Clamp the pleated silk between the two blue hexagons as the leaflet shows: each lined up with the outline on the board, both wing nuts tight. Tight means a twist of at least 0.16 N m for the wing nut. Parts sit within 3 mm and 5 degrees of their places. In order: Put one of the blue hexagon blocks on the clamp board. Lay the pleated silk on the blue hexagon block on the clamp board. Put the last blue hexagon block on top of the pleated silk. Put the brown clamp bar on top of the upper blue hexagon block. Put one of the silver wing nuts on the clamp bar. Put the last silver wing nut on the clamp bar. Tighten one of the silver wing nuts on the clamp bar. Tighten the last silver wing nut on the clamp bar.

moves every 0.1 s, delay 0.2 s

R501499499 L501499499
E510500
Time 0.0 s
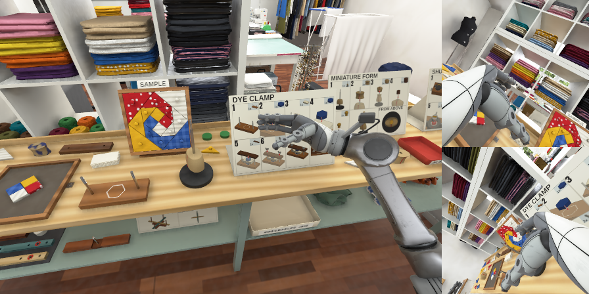C540 R529575350401505488488508599104t509490633i525612635m507613635r489613631e613625270 L367578310541519589583534455104t509510633i525388635m506387635r489387631e382619180 E501540

E533500
E567501
E601501
E624501
E632501
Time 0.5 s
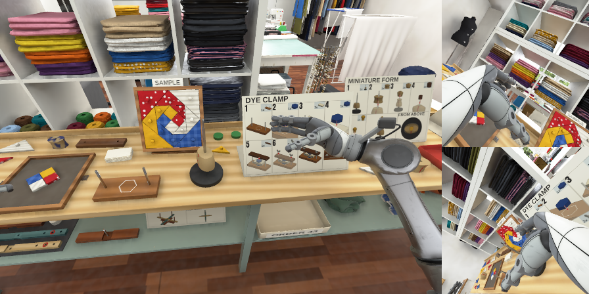C540 R541575346400505498499508600104t509490633i525612635m507613635r489613631e617625258 L376578323550519585578534447104t509510633i525388635m506387635r489387631e377619192 E507540

E623501
E597501
L499499499 E561501
hold
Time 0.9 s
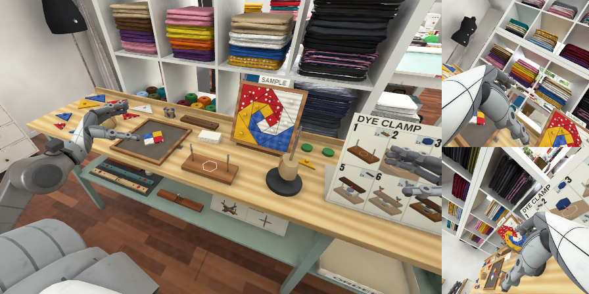C540 R595575308412505548548508587104t509490633i525612635m507613635r489613631e617625194 L440578370585519549541534415104t509510633i525388635m506387635r489387631e376619255 E536540

hold
hold
hold
hold
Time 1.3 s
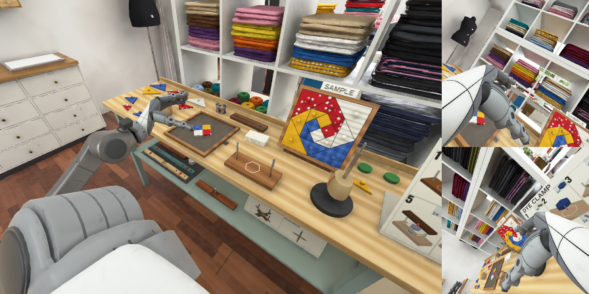C541 R610575286424505565565508575104t509490633i525612635m507613635r489613631e608625169 L471578379593519530523534409104t509510633i525388635m506387635r489387631e385619280 E549540

hold
E499500
E487499
E464498
E433496
E402495
E374494
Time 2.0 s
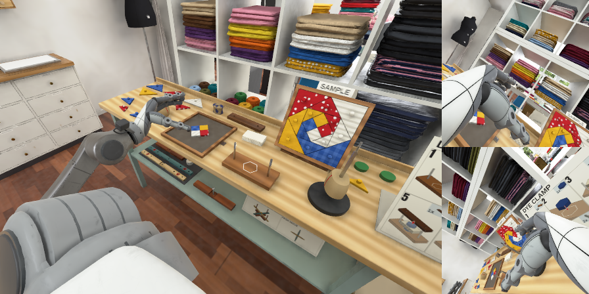C540 R605575293420505560560508580104t509490633i525612635m507613635r489613631e612625178 L460578376591519537529534411104t509510633i525388635m506387635r489387631e381619272 E544540

E352493
E337492
E330492
E332492
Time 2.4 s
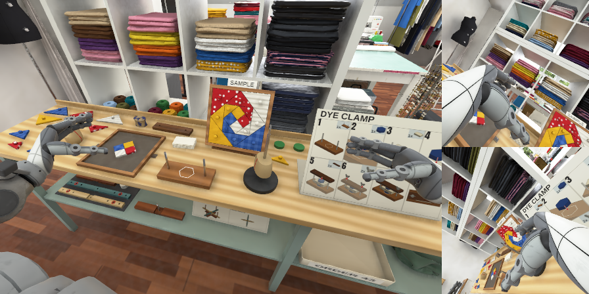C539 R567575333402505521521508597104t509490633i525612635m507613635r489613631e621625230 L401578348567519571564534431104t509510633i525388635m506387635r489387631e373620219 E520539

E342492
E360493
E385494
E416496
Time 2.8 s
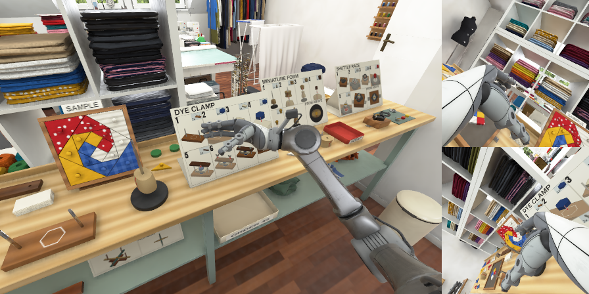C537 R482576353412505453454508588104t509490633i525612635m507613635r489613631e589626309 L345579258506519598593534488104t509510633i525388635m506387635r489387631e406620141 E480537

E450498
hold
hold
hold
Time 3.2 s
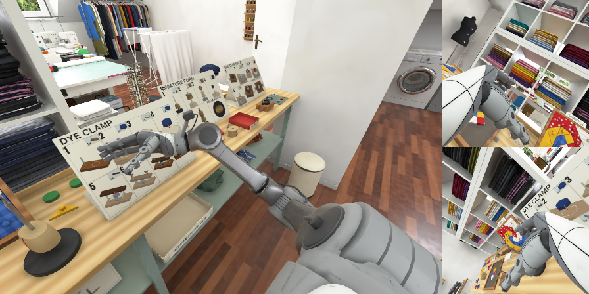C536 R432577336438505421422508562104t509490633i525612635m507613635r489613631e548627340 L345580194466519592590534527104t509510633i525388635m506387635r489387631e448621112 E456536

hold
hold
hold
R507504501504500498500 L503499505497502499500
R514508504508501495500 L505499511493505498500
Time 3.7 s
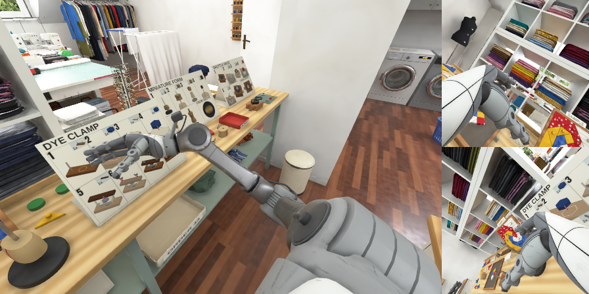C536 R428577334441505420420508559104t509490633i525612635m507613635r489613631e544627341 L346580189463519591589534529104t509510633i525388635m506387635r489387631e451621110 E454536

R517510505511501493500 L506498515490508496500
R517510505514501491500 L506499516487509495500
R515511505516501490500 L505500518486510494500
R515512505516502490500 L506501519486510494500
